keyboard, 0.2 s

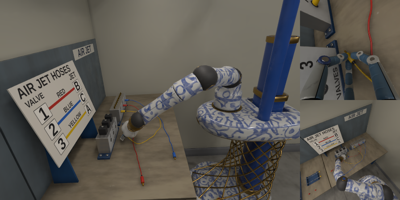R -174 558 799, -40 70 59, 39 71 -58, 11, tips 0 -15 145, 13 3 145, -12 3 145. Base. Camera 572, -3 41 91, 100 6 0

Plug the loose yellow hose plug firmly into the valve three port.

> a1 r19 w3 q4 x11 thumb 0 1 -1 index -2 -2 -2 middle 3 -3 -2
